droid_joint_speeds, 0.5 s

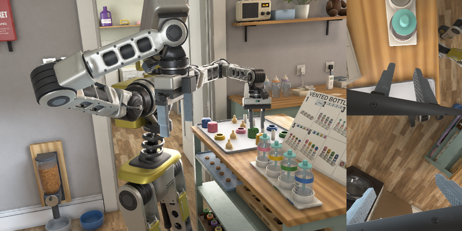R joints -3 112 34 113 -57 108 -145, 304 -353 367, 0 0 -100, 0 100 0, 110. L joints 75 87 -75 129 -86 81 -25, 326 305 153, 7 -18 -98, -91 -41 1, 34. Torso joints 486. Base. Camera 647 -977 598, -47 83 -28, 88 48 -6

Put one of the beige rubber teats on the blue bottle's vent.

[0.00, 0.00, 0.00, 0.00, 0.00, 0.00, 0.00, 0.00, -0.03, 0.82, -0.55, -0.02, 0.48, -0.51, -1.58, 0.69, 0.000, 0.000, 0.000, 0.000]
